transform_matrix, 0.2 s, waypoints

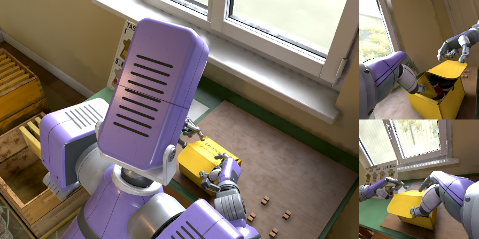R 392 66 153, 7 79 -61, 97 8 21, 36, tips 16 11 125, 15 80 125, 6 44 74, -10 40 66. L 435 179 127, 32 -67 -67, -64 37 -67, 23, tips 15 -20 125, 15 -73 125, 6 -43 74, -10 -40 66. Base. Camera -141 -379 1071, 47 51 -72, 74 -67 0
right matrix: -0.215 0.974 0.070 0.392 0.613 0.079 0.786 0.066 0.760 0.212 -0.614 0.153; gripper: 0.036; thumb: 0.016 0.011 0.125; index: 0.015 0.080 0.125; middle: 0.006 0.044 0.074; ring: -0.010 0.040 0.066
left matrix: -0.702 -0.637 0.319 0.435 -0.643 0.374 -0.668 0.179 0.306 -0.674 -0.672 0.127; gripper: 0.023; thumb: 0.015 -0.020 0.125; index: 0.015 -0.073 0.125; middle: 0.006 -0.043 0.074; ring: -0.010 -0.040 0.066
base: 0.000 0.000 0.000

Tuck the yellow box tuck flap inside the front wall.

right matrix: -0.287 0.949 0.127 0.403 0.606 0.077 0.792 0.066 0.742 0.305 -0.597 0.139; thumb: 0.011 0.011 0.125; middle: 0.006 0.043 0.074; ring: -0.010 0.040 0.067
left matrix: -0.697 -0.644 0.313 0.436 -0.643 0.371 -0.670 0.178 0.316 -0.669 -0.673 0.127; gripper: 0.008; thumb: 0.018 -0.024 0.124
